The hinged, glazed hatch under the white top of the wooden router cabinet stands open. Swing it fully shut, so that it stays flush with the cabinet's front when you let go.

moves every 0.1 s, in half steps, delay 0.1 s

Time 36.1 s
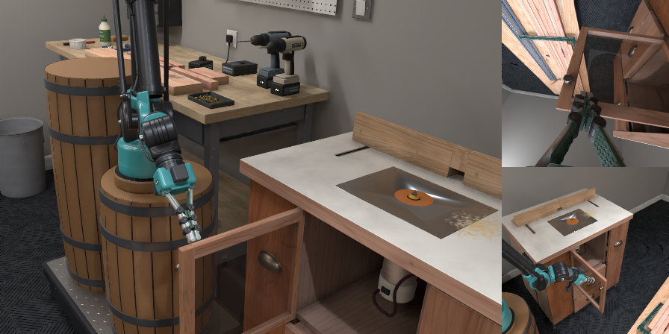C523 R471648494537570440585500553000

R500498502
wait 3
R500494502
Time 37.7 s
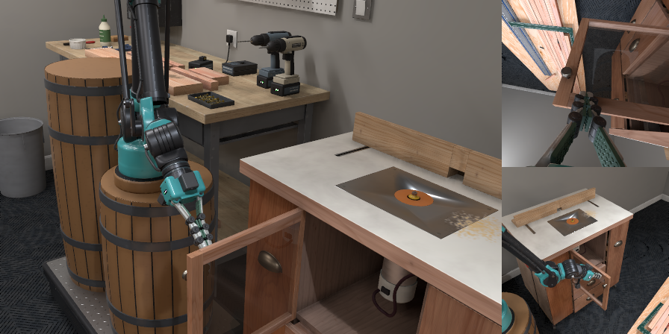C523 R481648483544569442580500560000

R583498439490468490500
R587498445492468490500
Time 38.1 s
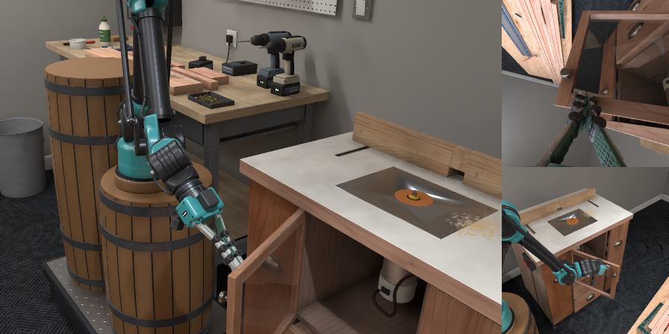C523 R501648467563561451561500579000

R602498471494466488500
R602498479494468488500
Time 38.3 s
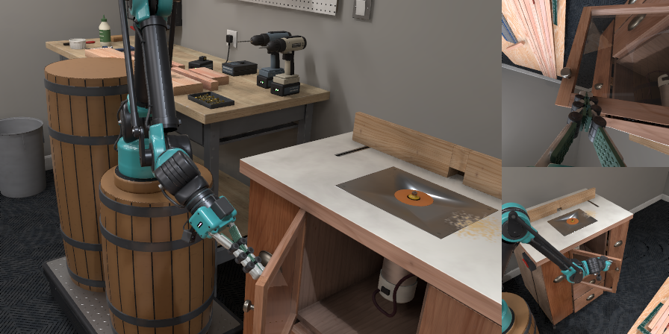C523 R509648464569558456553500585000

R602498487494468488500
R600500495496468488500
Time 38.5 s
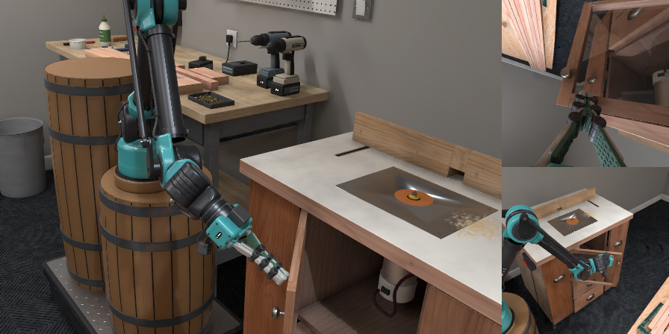C523 R523649460578553466540500592000

R596498503496470488500
R590498511496472488500
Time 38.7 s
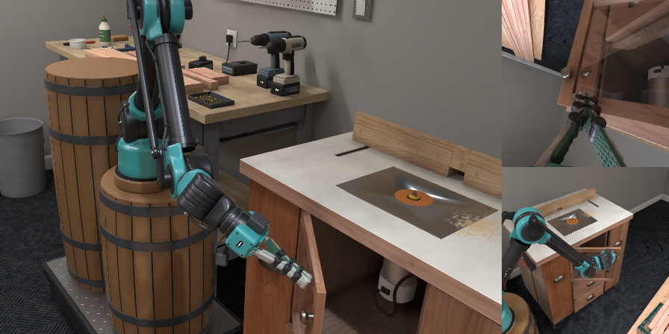C523 R534649460583550475529500596000

R582498517498474488500
R576498519500476490500
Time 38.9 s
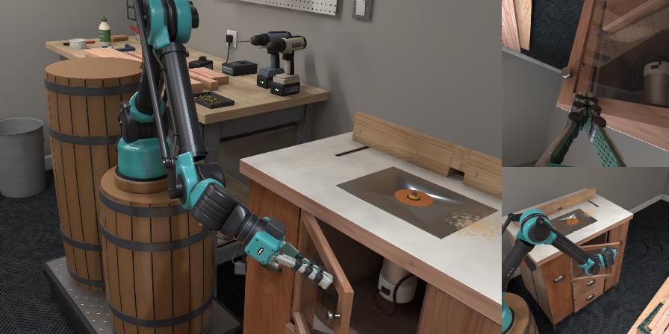C523 R542649460586547481521501598000

R570496521500476490500
R562496523500478490500
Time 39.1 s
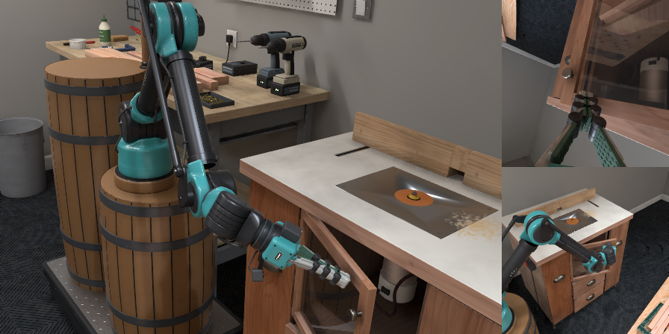C523 R550649462589544489512500599000

R554498525500482492500
R548498525500484494500
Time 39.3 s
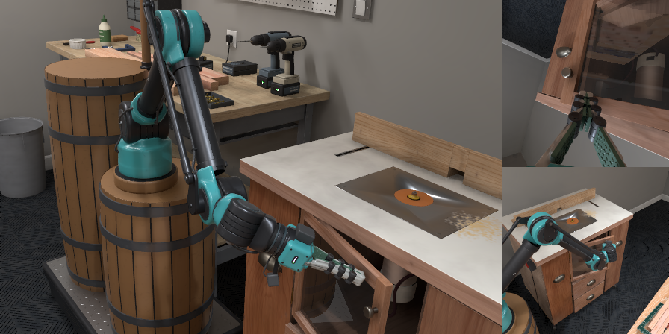C523 R557649464591540497504500600000

R542498523500486494500
R536496523500486494500
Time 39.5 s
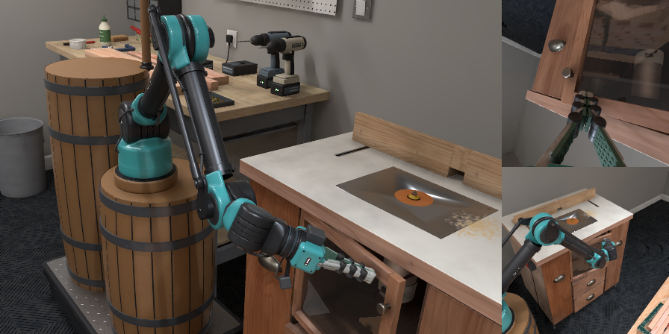C523 R563650467592538502498500600000

R528496520500488496500
R524496518500490496500
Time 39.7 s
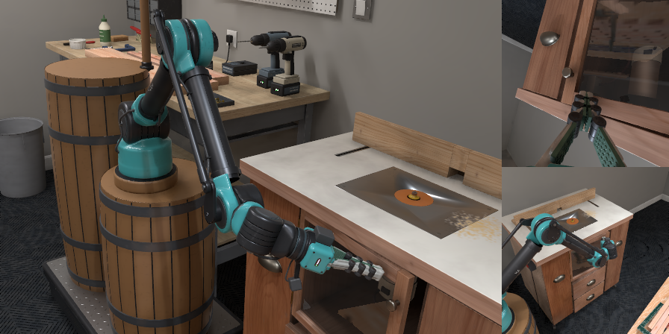C523 R567650469593536507492500600000

R520498514500494496500
R514498512500496498500
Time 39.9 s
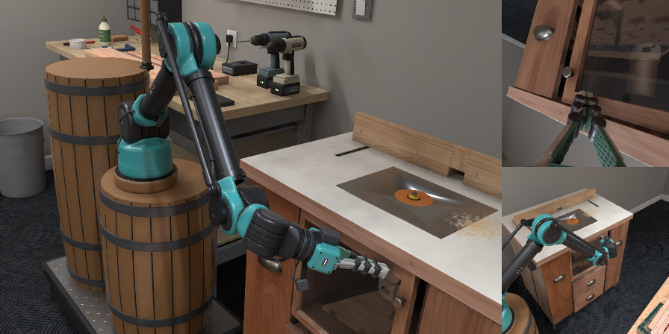C523 R570649471593535511489500599000

R506496508
hold
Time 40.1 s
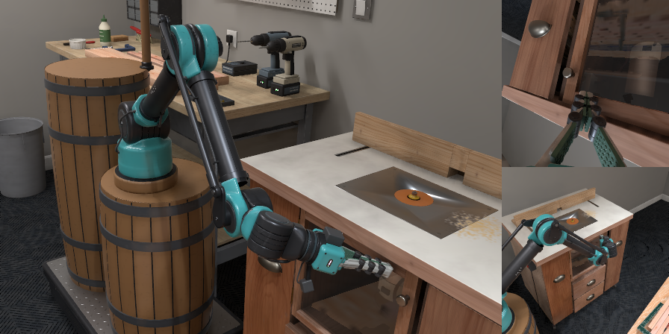C523 R572650472593535512487500599000

hold
R494494500
R484492496500498498540
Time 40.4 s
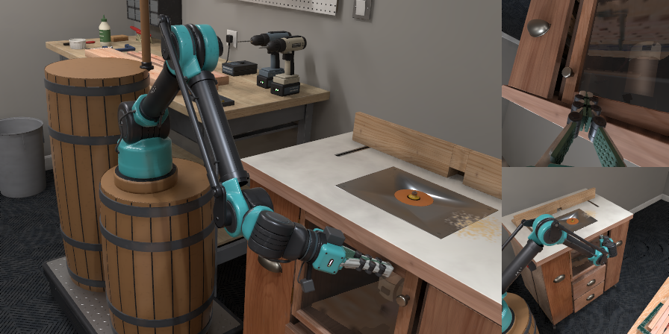C523 R572650472593535512487500599000

R464488489500498500540
R446484483500500500540
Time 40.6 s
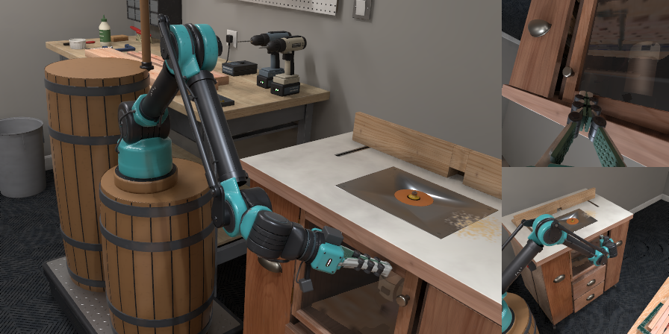C523 R570649472593534513486500599000

R430480477500500500540
R420476473500500500540
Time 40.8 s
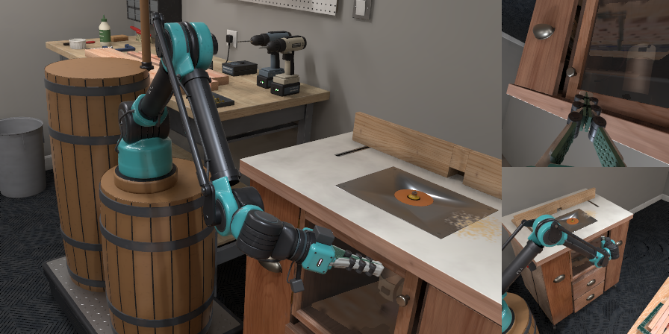C523 R565648470593534513486500599000

R416476473500500500540
R420478473500500500540
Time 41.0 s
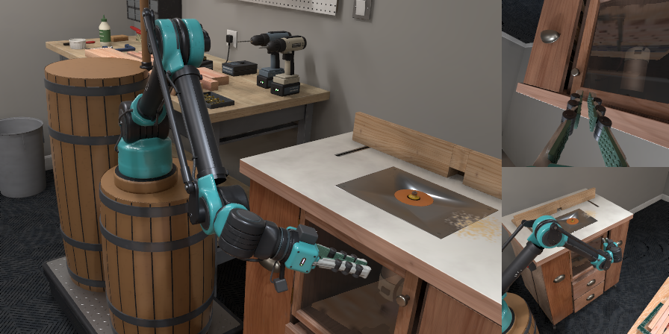C523 R556646466593534513486500599018

R432480477500500500540
R446482483500500500540
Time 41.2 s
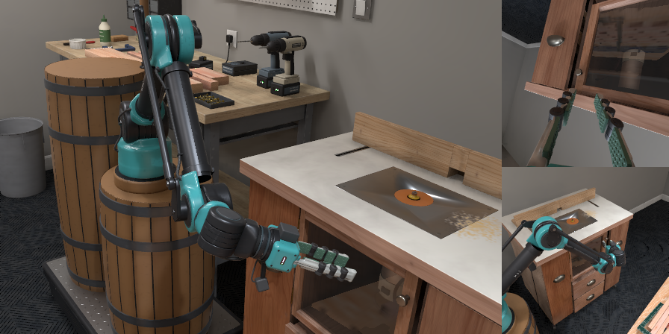C523 R546643463593534513487500599045

R466486490500500500540
R482492494500500500540
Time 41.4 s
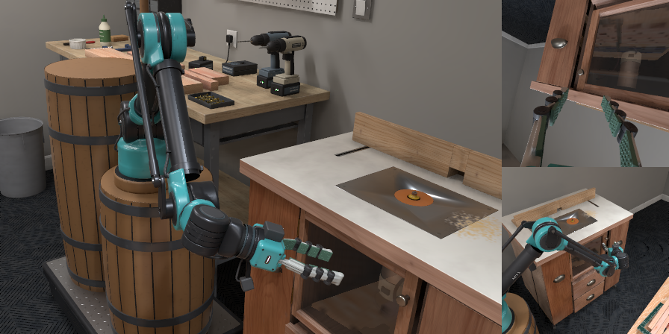C523 R540642461593534513487500599074

R492496498498498500528
R498496502
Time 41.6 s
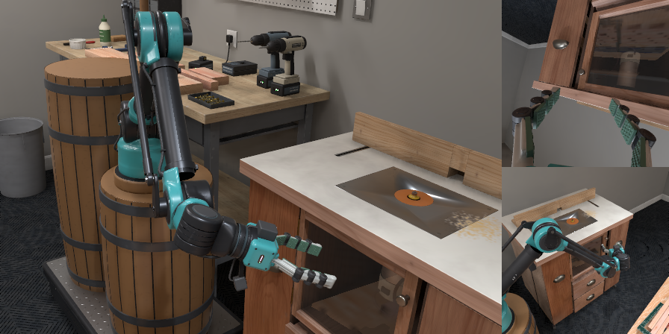C523 R538641460593534513487500599108

R500496504500500500500
hold
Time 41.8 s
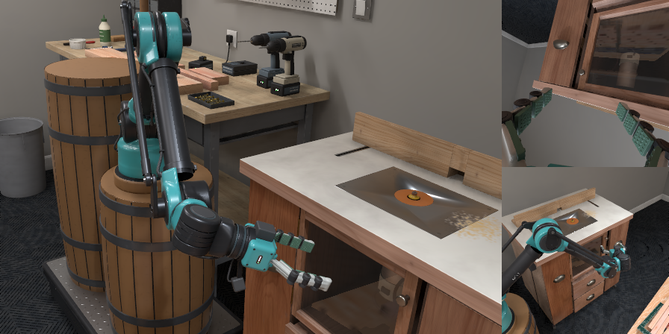C523 R537641460593534513486500599116

hold
hold
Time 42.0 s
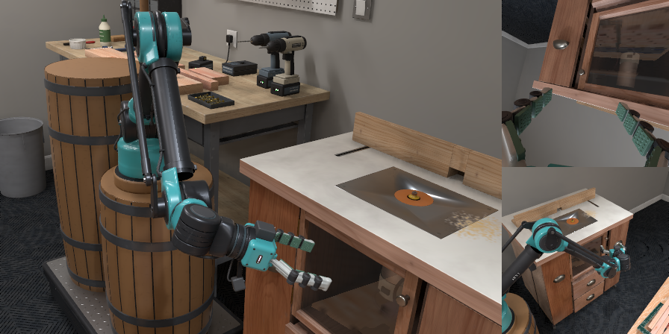C523 R537641460593534513486500599116

hold
hold
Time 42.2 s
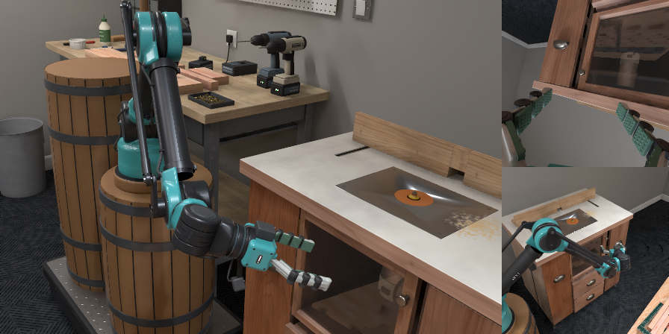C523 R537641460593534513486500599116

hold
hold
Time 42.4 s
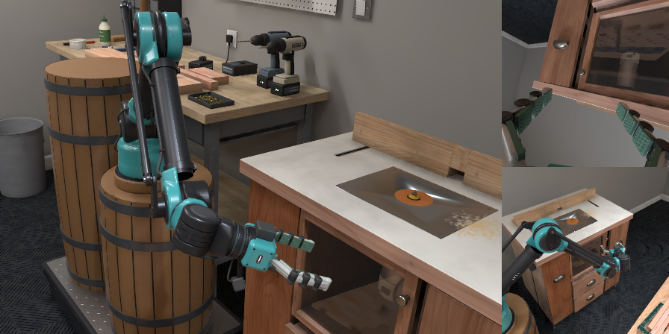C523 R537641460593534513486500599116

hold
hold
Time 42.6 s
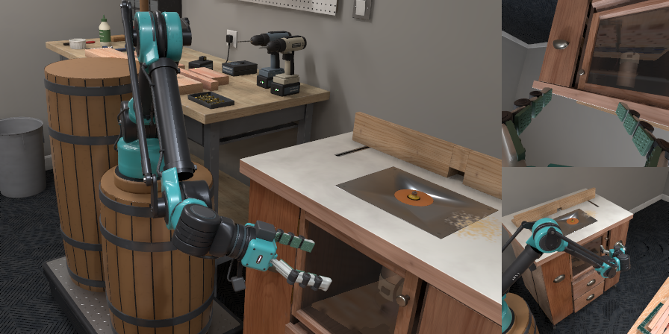C523 R537641460593534513486500599116

done
